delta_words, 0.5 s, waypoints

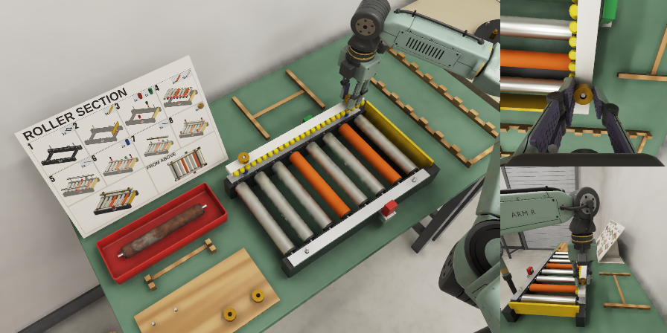R 244 826 753, 0 100 0, -61 0 80, 26. Base. Camera 1815, -1 84 55, 100 2 0

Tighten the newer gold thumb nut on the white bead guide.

R near 1 cw 57 close 10 B500500500
